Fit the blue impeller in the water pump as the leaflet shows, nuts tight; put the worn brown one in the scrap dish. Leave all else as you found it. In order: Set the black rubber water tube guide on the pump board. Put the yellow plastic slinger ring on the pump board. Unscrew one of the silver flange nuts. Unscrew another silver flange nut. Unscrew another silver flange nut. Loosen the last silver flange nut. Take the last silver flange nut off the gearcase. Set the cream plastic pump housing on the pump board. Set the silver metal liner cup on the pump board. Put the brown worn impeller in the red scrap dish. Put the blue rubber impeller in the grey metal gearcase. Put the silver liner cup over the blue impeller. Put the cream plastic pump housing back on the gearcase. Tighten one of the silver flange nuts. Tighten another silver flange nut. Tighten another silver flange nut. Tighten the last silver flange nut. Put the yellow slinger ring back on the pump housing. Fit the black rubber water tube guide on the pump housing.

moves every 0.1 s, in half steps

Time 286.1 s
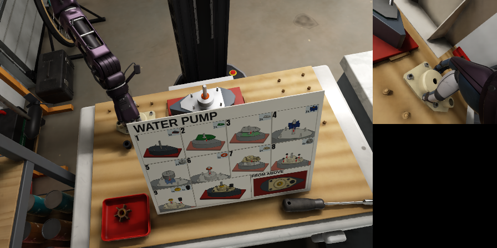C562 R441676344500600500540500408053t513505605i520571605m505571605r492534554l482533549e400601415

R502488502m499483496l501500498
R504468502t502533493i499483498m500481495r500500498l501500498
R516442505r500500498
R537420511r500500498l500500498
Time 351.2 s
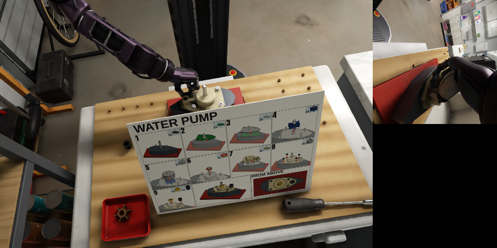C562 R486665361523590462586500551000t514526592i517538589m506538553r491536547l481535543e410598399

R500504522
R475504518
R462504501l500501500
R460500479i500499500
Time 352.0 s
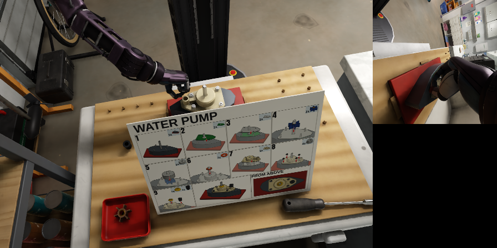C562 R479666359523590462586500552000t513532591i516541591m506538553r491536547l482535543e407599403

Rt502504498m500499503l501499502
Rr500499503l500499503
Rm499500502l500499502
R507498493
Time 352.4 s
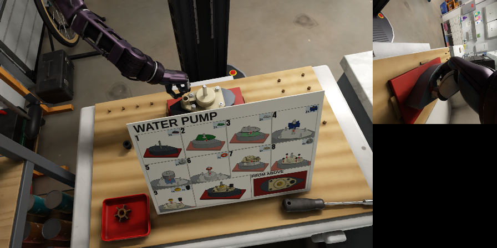C562 R479666359523590462586500552000t513533591i516541591m505537556r492535550l482534546e407599403

R519498482m500500501
R525500482m500500501
R526500496i500499500
R527500508t502505497i501497498
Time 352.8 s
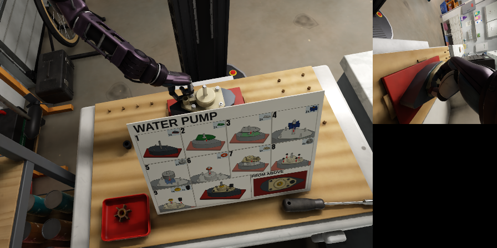C562 R482665358523590462586500552000t514531591i517540590m505537557r492535550l482534546e409599400

R531502511t501506497i500499499
R531504511t501504498i500501500
R527504512
R529502514
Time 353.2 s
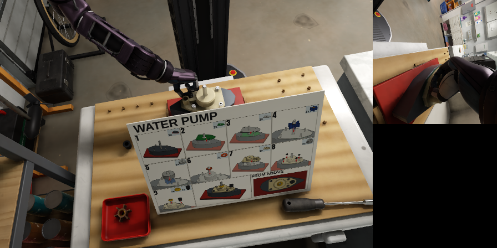C562 R486665360523590462586500551000t514530591i517540589m505537557r492535550l482534546e410599399

R529500516e505492490
R512502519t501510497i501497499
R486504519t501514495m500500498r500500498l500501499
R464506507i500496498l501501498
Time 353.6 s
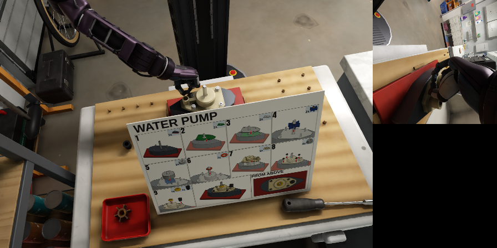C562 R485665363523590462586500552000t514531591i519539589m505537556r492535550l482534545e409598400

R455502486t502511496i499499500m500500498
R467500467i498499499m500500498r500501498l500501498
R495500462i498498499
R518500476i500496498m500501498
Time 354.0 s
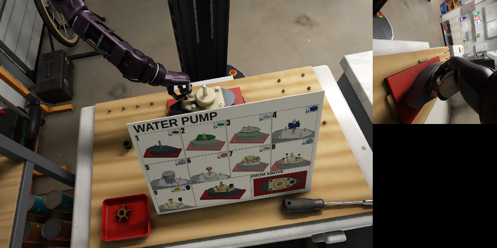C562 R481666357523590462586500552000t514534591i517542591m505537554r492536547l482535543e408599401

R528500496t501503499i500498499m500501500
R529500508t501505498i500497498m500500502r500499502l501499502
R527502512t501506497i499497498m500500501r500500501l501499501
R529502512
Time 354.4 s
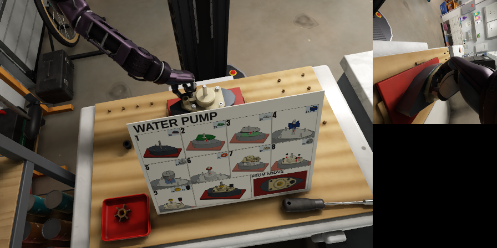C562 R484665359523590462586500552000t513533590i516541591m505537555r492536549l482534544e409599399

R531502509m500500499r500501499l500501499
R533502513m500500499
R529500516i501496497m500500499r500500499
R514502519
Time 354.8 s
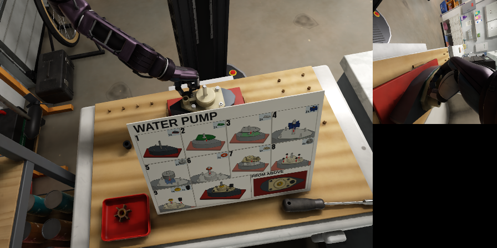C562 R487665362523590462586500551000t515528592i517538589m505537553r492536548l482535543e410598399

R488504519
R460502501t500509496i500498499
R446500482
R465500467
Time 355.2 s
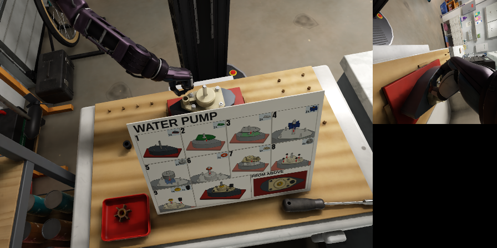C562 R480665361523590462586500552000t514533591i516541591m505538553r492536547l482535543e407599403

R499500462
R522500476
R528498496t500504498i500499499l500499500
R527500508t500505498i500498499m500500502r500499502l500499501
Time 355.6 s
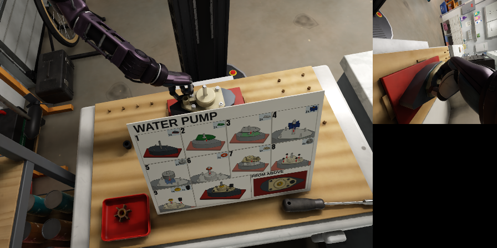C562 R482665357523590462586500552000t514532591i516540590m505538553r492536547l482535543e409599400

R529502512t501507497i501497498m500500501r500500501
R529504514
R527504514m500500499r499501499l500501499
R530506518
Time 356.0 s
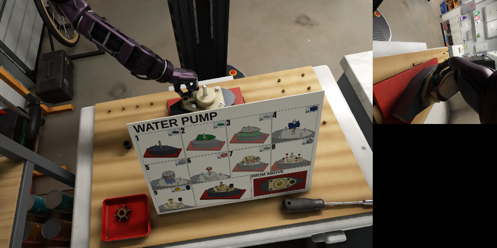C562 R486665360523590462586500551000t514530591i518539589m505537554r491536548l481535544e410599399

R528506520t500508498
R512508521t501510497l501500500
R488508521m500500501r500499501l501499501
R469508511
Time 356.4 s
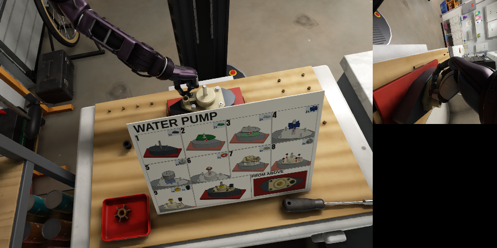C562 R485665363523590462586500552000t512530592i518539589m505537554r491536548l482535544e409599400

R459504491i499501501
R462500477t502508496i499498499
R478500482m500500499r500501499
R493500493t502504498i500498499m500500501
